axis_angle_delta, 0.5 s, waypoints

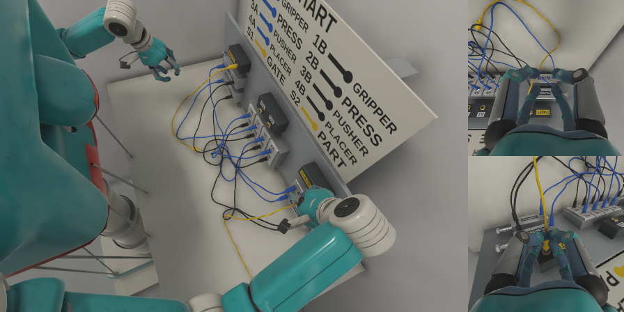R 497 -262 225, 12 42 -90, 72 59 37, 7, tips 0 -6 121, 8 0 122, 0 14 123, -14 0 123. L 335 280 200, 43 0 -90, -64 71 -31, 30, tips 0 22 123, 22 0 123, 0 -22 123, -22 0 123. Base. Camera 237 -331 764, 26 40 -88, 91 -40 9

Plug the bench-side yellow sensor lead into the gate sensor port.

right position: 1.0 0.1 -0.2; rotation: -0.54 -0.69 -0.49 0.2; gripper: 0.0; thumb: 0.0 1.3 -0.9; index: -2.1 0.0 -1.5; middle: 0.0 -2.5 -1.6; ring: 2.5 0.0 -1.6
left position: -0.1 0.0 0.0; gripper: 3.0; thumb: 0.0 0.1 0.0; index: 0.0 0.0 0.0; middle: 0.0 0.0 0.0; ring: 0.0 0.0 0.0
